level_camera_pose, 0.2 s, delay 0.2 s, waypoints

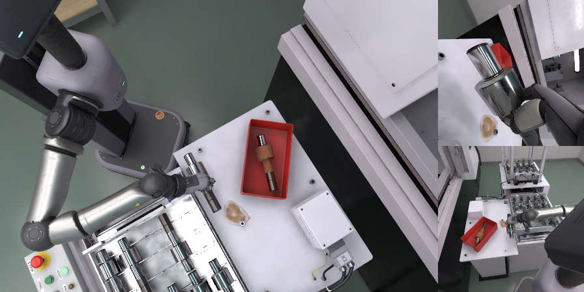R -41 988 92, 30 92 -24, 89 -18 42, 2, tips 15 31 102, 21 45 104, 8 45 103, -8 37 47. Camera 1120, 0 98 22, 100 0 0
R490747273530592476589482542002t500500500i500500500m500500500r500500500

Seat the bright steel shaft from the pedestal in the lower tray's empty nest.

R474742252529593477589482542000t502530484i494483492m497491494
